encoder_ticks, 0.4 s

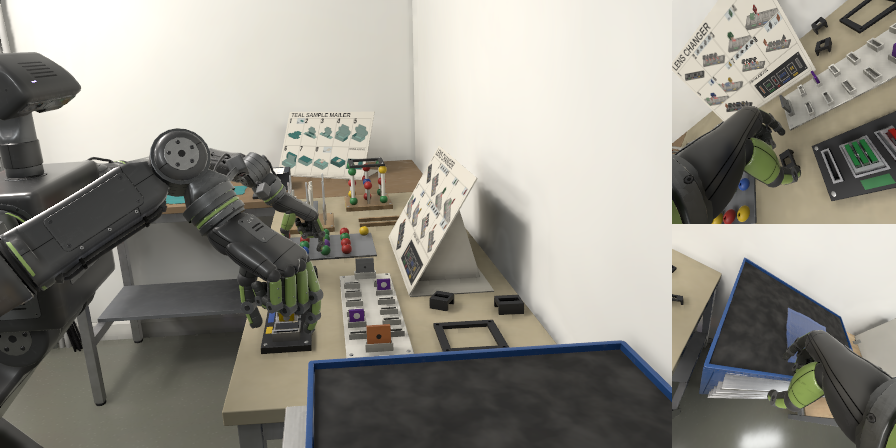R joints 105 71 -79 103 -109 90 -130, 492 -400 241, 0 1 -100, 93 -36 0, 36, tips 15 12 124, 15 81 125, 7 44 74, -10 40 66, -21 39 60. L joints 89 67 -88 117 58 -73 63, 492 287 94, 0 0 -100, -99 -13 0, 37, tips 15 -11 124, 15 -83 125, 7 -43 74, -10 -40 66, -22 -39 59. Torso joints 378. Base. Camera 557 -1056 558, 1 96 -29, 100 -3 -6
3242,2861,1144,3225,813,3067,566,36,15,12,124,15,81,125,7,44,74,-10,40,66,-21,39,60,3058,2807,1051,3383,2706,1222,2763,37,15,-11,124,15,-83,125,7,-43,74,-10,-40,66,-22,-39,59,378,0,0,2048

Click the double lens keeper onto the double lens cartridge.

3242,2860,1144,3224,812,3066,566,36,15,12,124,15,81,125,7,44,74,-10,41,66,-21,39,60,3011,2856,1044,3342,2682,1292,2725,37,15,-11,124,15,-83,125,7,-43,74,-10,-40,66,-22,-39,59,378,0,0,2048
